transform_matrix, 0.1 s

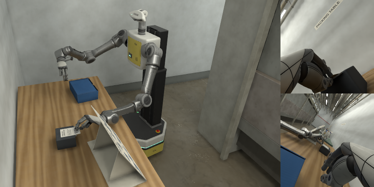R 727 -36 163, 11 41 -91, 23 88 42, 8, tips 17 38 134, 26 62 135, 7 62 135, -11 44 72. L 825 496 79, 88 6 -47, -47 -3 -88, 0, tips 18 -46 133, 25 -60 135, 7 -60 135, -11 -44 64. Base. Camera 1156 1636 1009, -49 -71 -50, -84 54 5
right matrix: -0.967 0.231 0.106 0.727 0.254 0.878 0.407 -0.036 0.000 0.420 -0.907 0.163; gripper: 0.008; thumb: 0.017 0.038 0.134; index: 0.026 0.062 0.135; middle: 0.007 0.062 0.135; ring: -0.011 0.044 0.072
left matrix: 0.065 -0.468 0.881 0.825 -0.998 -0.031 0.057 0.496 0.001 -0.883 -0.469 0.079; gripper: 0.000; thumb: 0.018 -0.046 0.133; index: 0.025 -0.060 0.135; middle: 0.007 -0.060 0.135; ring: -0.011 -0.044 0.064
base: 0.000 0.000 0.000

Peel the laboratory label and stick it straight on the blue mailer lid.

right matrix: -0.967 0.231 0.106 0.727 0.254 0.877 0.407 -0.036 0.001 0.421 -0.907 0.163; thumb: 0.016 0.038 0.134; index: 0.025 0.062 0.136; middle: 0.007 0.063 0.136
left matrix: 0.065 -0.471 0.880 0.826 -0.998 -0.032 0.056 0.496 0.002 -0.882 -0.472 0.084; thumb: 0.017 -0.054 0.130; index: 0.024 -0.054 0.133; middle: 0.006 -0.054 0.132; ring: -0.011 -0.045 0.062
